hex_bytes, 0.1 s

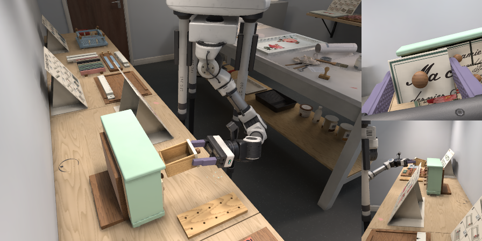R 33 509 586, -94 -17 -31, -31 0 95, 75. Base. Camera 718, 0 55 83, 100 0 0

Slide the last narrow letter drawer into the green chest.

7FD7FB83480080080069D800800800
